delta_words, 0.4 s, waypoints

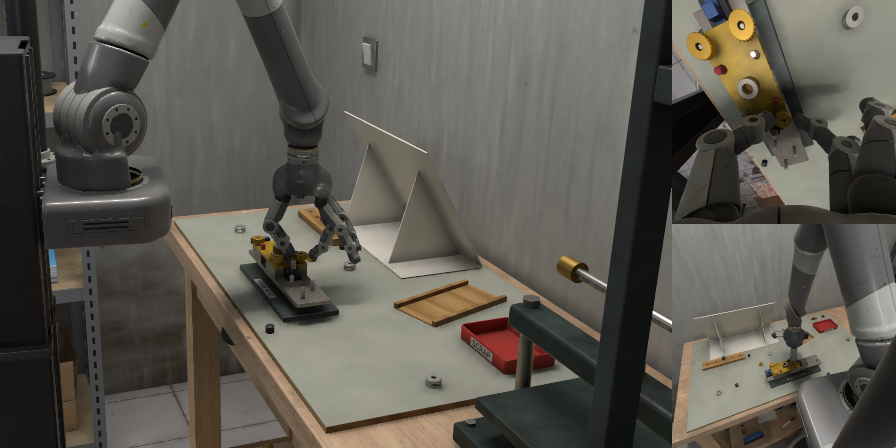R -51 603 1639, 0 100 0, 100 0 -3, 25, tips 0 -25 175, 30 105 171, 0 23 178, -30 103 172. Base. Camera 707, 1 32 95, 100 -3 0

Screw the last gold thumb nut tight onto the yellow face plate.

R down 2 near 1 tipaway 0 close 3t500499501i500520485m500495500r500522484 B500500500
